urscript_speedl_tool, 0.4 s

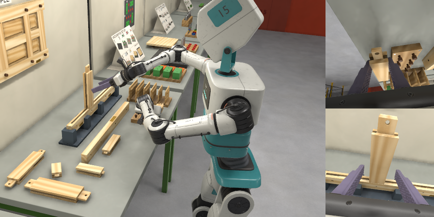R -300 717 1650, -84 50 20, 24 0 97, 82. L -4 874 1627, 16 71 69, -97 -1 24, 42. Base. Camera 939, 3 45 89, 100 -6 0

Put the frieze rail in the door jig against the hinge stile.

speedl(in_tool([0.000, 0.000, 0.000, 0.00, 0.00, 0.00]), a=5) # right
rq_move(92) # right
speedl(in_tool([-0.001, -0.077, -0.001, 0.00, 0.00, 0.00]), a=5) # left
rq_move(192) # left
set_base([0.000, 0.000, 0.000])
